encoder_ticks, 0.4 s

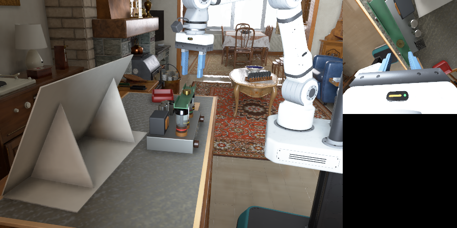R joints -48 19 80 -2 81 155, 424 394 1149, 4 -2 -100, 96 -29 4, 46. Torso joints 455. Camera 201 1258 1333, 30 -89 -34, -95 -32 0
1500,2259,2963,2021,2964,3816,46,455

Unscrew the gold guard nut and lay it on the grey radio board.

1507,2297,2928,2043,2967,3923,46,455
